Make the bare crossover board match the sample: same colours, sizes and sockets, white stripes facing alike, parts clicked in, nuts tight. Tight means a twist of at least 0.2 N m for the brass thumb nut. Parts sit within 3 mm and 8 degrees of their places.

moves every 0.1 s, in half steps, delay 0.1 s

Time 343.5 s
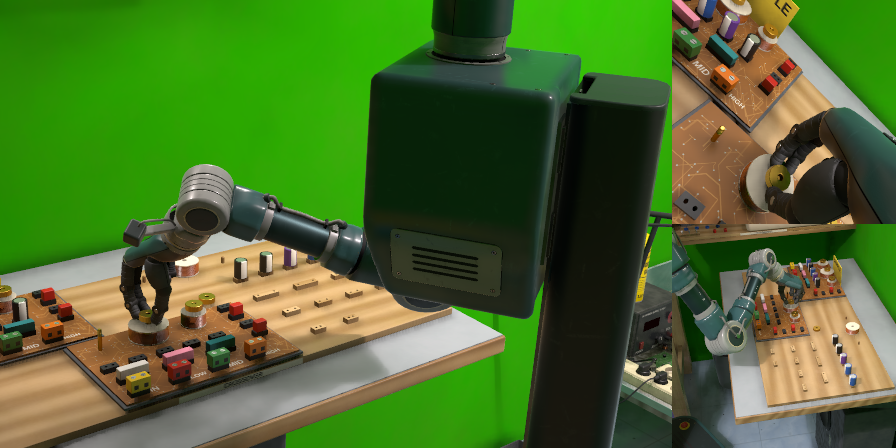C521 R438660574499600499433500574018t515530623i524564625m506564625r490543556l478542551e534638566

R501500496503546499500
hold
hold
R501498498500496500500t503510497
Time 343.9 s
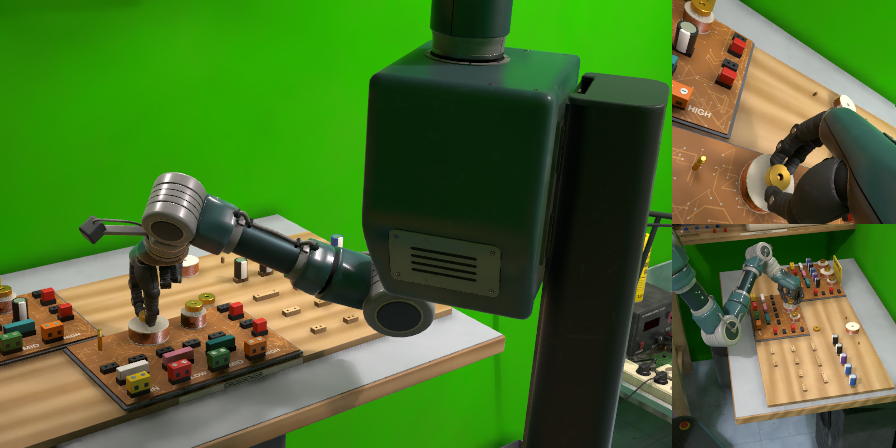C521 R438660573499600501464499593018t516531623i524564625m506564625r490543556l478542551e526641557

R501496498500486500500t501504499i500498499m500497499
R501496498500468500500t499500500i500501500m500501500
R501496498501448498500t499499500i500501500e538486546
R501496498500422500500t499498500i500502500m500502500
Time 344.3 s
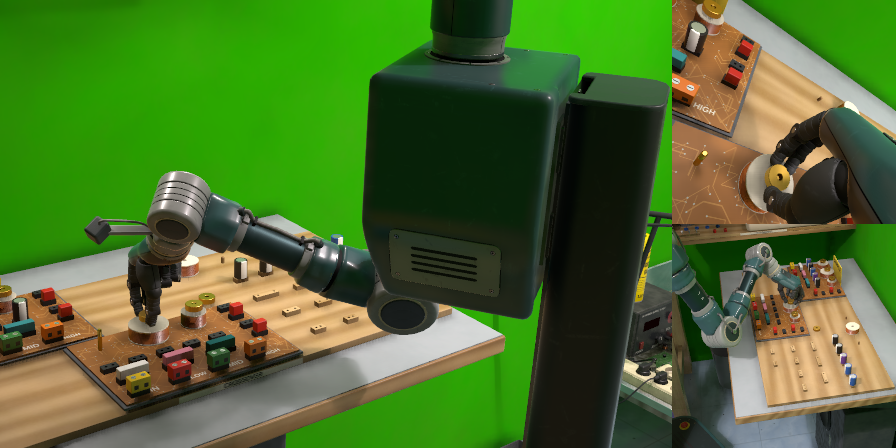C521 R439660574500600500454500589020t516530624i524565625m506564625r490543556l478542551e528640560

R501498498500400500500t500498500i500502500m500502500
R503500499500388500500t500496500i500505500m500505500
R501498498500386500500t500495500i500505500m500505500r500500503l500499501
R501498498497386501500m500504500r500498506l501498505
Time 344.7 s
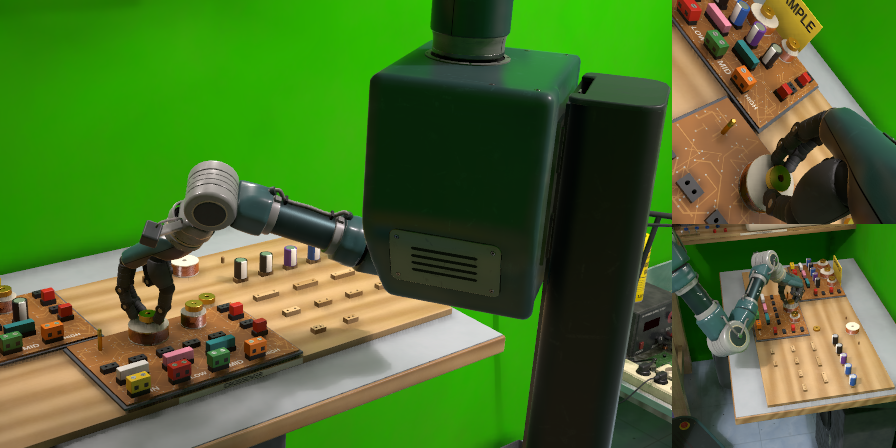C521 R438660573501600501410500543025t516527624i524568625m506567625r490543556l478542551e540633575

R501496498497386501500t499497501r500499504l501499504
R503498499497388501500r500498505l501499506
R501498498497390501500r500499504
R501498498498390499500r500498503l500499504e437476513
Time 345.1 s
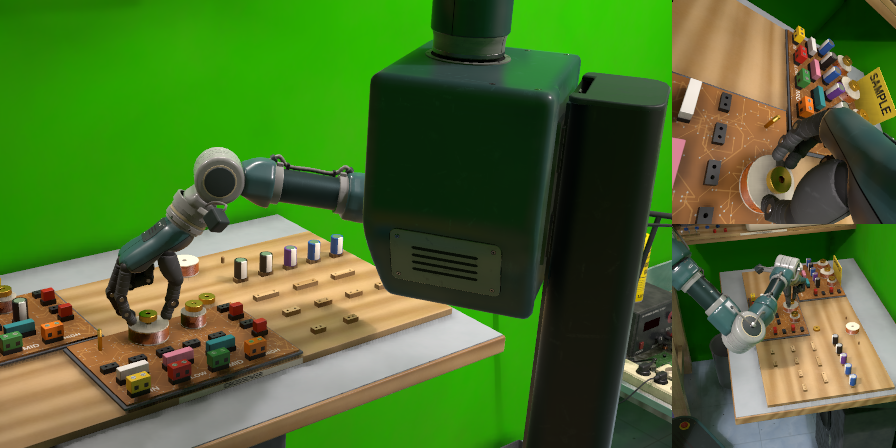C521 R439660573501600501406501465034t515522624i524571625m506571625r490542561l479540555e541619590

R501496496498388499500r500500502l500500502
R502498494498386499500r500500502
R501498496500384500500
R501498498500384500500
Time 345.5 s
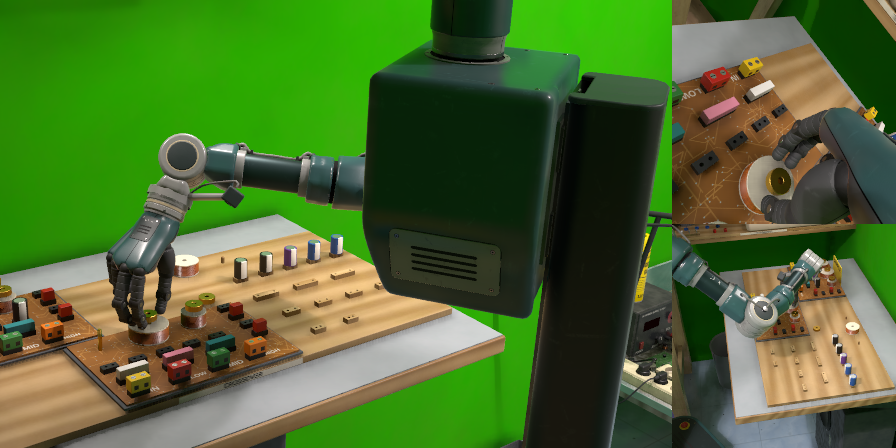C521 R439660573500600501458501409034t515522625i524571625m506571625r490540565l478539559e526615591

R501498498499386497500
R501498496499404497500
R501496496501428498500e437466488
R503496499503458499500
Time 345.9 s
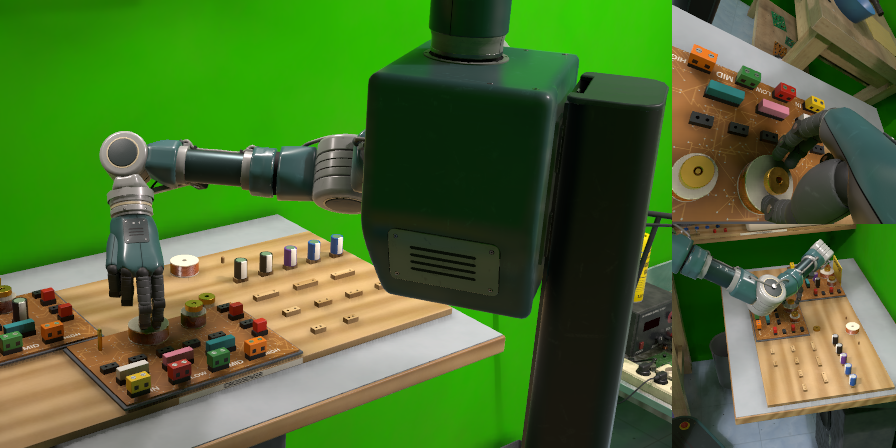C521 R438660573499600499533500406034t515522625i524571625m506571625r490540566l478539559e507609587

hold
hold
hold
R503500499500504500500t500503500i500498500m500498500
